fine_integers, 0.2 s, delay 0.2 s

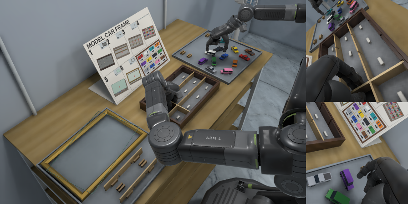R 461 -436 93, 0 0 -100, 90 43 0, 47, tips 15 5 125, 15 90 125, 6 44 74, -10 40 66, -22 39 59. L 501 -40 28, 0 -2 -100, 7 100 -2, 3, tips 15 -37 125, 24 -55 126, 6 -56 126, -10 -43 56, -22 -41 51. Base. Camera 129 701 868, 38 -60 -71, -85 -52 -1
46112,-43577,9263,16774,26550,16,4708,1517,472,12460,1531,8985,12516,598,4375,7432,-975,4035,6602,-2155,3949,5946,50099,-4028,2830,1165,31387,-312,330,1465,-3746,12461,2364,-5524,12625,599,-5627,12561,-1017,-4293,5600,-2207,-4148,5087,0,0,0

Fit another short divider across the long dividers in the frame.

46033,-43542,9318,16766,26538,22,2122,1508,2155,12458,1530,6908,12517,588,4359,7418,-976,4040,6542,-2113,3944,5882,50111,-3991,4594,1091,31395,-307,1609,1464,-3125,12459,2365,-6314,12623,600,-6272,12562,-1014,-4115,6081,-2160,-3983,5566,4,11,0
